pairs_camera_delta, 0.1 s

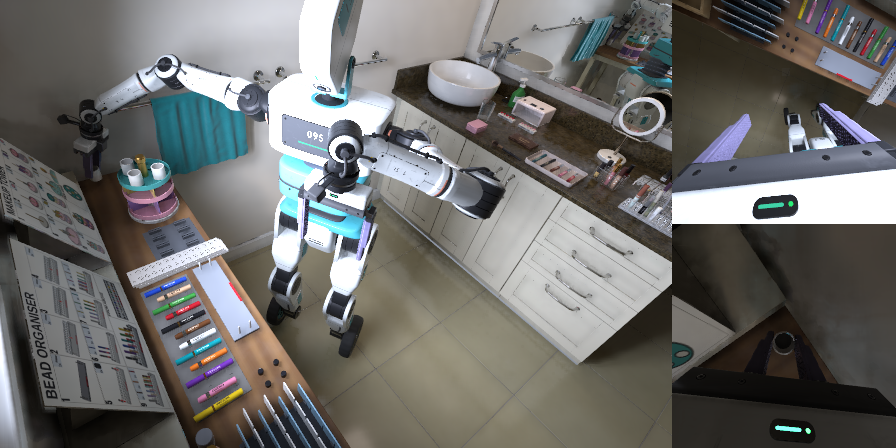R -895 -196 1393, -39 65 65, 11 -67 73, 38. L -10 41 846, -10 72 68, -92 -34 22, 128. Base. Camera 961, 10 -72 -68

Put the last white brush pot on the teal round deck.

R: position x=+12 y=-36 z=-36 rotation rx=+1.0 ry=-7.2 rz=-6.8 grip=-36 | L: position x=+0 y=+0 z=+0 | base forward=+0 left=+0 turn_left=+0.0
